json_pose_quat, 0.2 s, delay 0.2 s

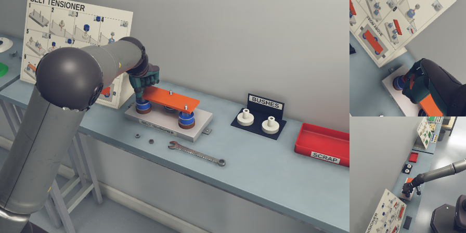R 620 78 956, -1 -2 -100, 91 41 -2, 2, tips 17 34 106, 18 58 108, 7 44 65, -10 41 58, -22 41 53. Base. Camera -100 -523 1641, 64 43 -64, 52 -85 -6
{"arm": {"position": [0.620, 0.078, 0.956], "rotation": [0.000, 0.545, 0.838, -0.011], "gripper": 0.002, "thumb": [0.017, 0.034, 0.106], "index": [0.018, 0.058, 0.108], "middle": [0.007, 0.044, 0.065], "ring": [-0.010, 0.041, 0.058], "little": [-0.022, 0.041, 0.053]}, "base": [0.000, 0.000, 0.000]}

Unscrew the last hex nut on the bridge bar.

{"arm": {"position": [0.622, 0.078, 0.957], "rotation": [0.000, 0.118, 0.993, -0.002], "gripper": 0.000, "thumb": [0.019, 0.044, 0.101], "index": [0.020, 0.047, 0.102], "middle": [0.007, 0.045, 0.063], "ring": [-0.010, 0.042, 0.056], "little": [-0.022, 0.041, 0.051]}}
